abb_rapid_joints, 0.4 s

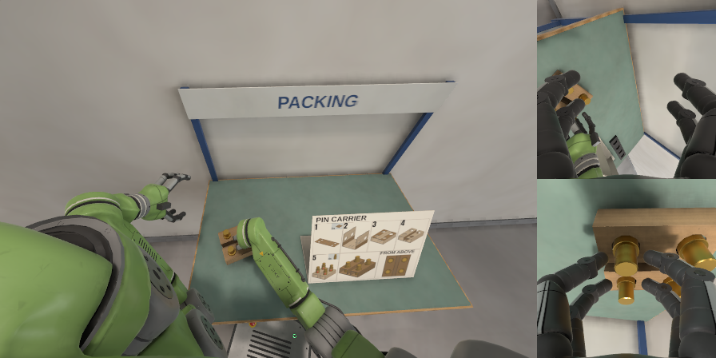R joints -53 -2 24 83 142 104 72, 385 174 75, 27 21 -94, -61 79 0, 37, tips 18 -27 146, 18 27 147, -18 26 147, -18 -26 147. L joints 58 -24 42 129 101 -149 -150, 372 381 331, 71 0 -71, 71 0 71, 103, tips 19 60 147, 18 -59 147, -18 -59 146, -18 59 146. Torso joints 839. Base. Head 14 50. Camera 106 21 831, 62 16 -77, 24 -97 0
T_ROB_R: MoveAbsJ [-53.3,-1.8,24.4,82.8,142.0,104.2,72.3], vmax, fine, tool0;
T_ROB_R: g_MoveTo 37.4;
T_ROB_R: Set_thumb [18.0,-26.8,146.1];
T_ROB_R: Set_index [18.4,26.5,146.8];
T_ROB_R: Set_middle [-18.4,25.9,146.7];
T_ROB_R: Set_ring [-18.4,-25.8,146.6];
T_ROB_L: MoveAbsJ [58.1,-24.1,42.2,128.9,101.4,-148.5,-149.5], vmax, fine, tool0;
T_ROB_L: g_MoveTo 102.6;
T_ROB_L: Set_thumb [18.5,59.7,146.6];
T_ROB_L: Set_index [18.4,-58.9,146.9];
T_ROB_L: Set_middle [-18.4,-59.1,146.5];
T_ROB_L: Set_ring [-18.4,59.4,146.5];
Set_torso [839.0];
Set_base [0.0,0.0,0.0];
Set_head [14.2,50.3];

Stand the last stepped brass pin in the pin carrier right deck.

T_ROB_R: MoveAbsJ [-53.3,-2.1,25.7,83.7,140.8,106.7,70.9], vmax, fine, tool0;
T_ROB_R: Set_thumb [18.0,-26.9,146.1];
T_ROB_R: Set_index [18.4,27.2,146.0];
T_ROB_R: Set_middle [-18.4,25.6,146.8];
T_ROB_R: Set_ring [-18.4,-25.8,146.8];
T_ROB_L: g_MoveTo 102.9;
T_ROB_L: Set_thumb [18.5,59.8,146.4];
T_ROB_L: Set_index [18.4,-59.2,146.8];
T_ROB_L: Set_middle [-18.4,-58.9,146.5];
T_ROB_L: Set_ring [-18.4,59.2,146.7];
Set_base [0.1,0.0,0.0];
